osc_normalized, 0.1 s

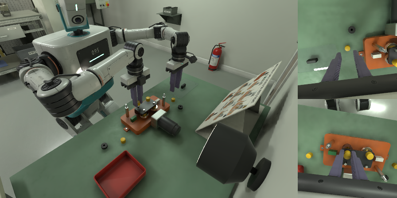R 393 -42 101, 0 0 -100, 29 96 0, 21. L 513 159 97, 0 -1 -100, -29 -96 0, 36. Base. Camera 692 -508 575, -35 69 -64, 89 45 -1

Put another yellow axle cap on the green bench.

[0.000, 0.000, 0.010, 0.000, 0.000, 0.000, 1.00, 0.000, 0.000, 0.000, 0.000, 0.000, 0.000, 0.44, 0.000, 0.000, 0.000]
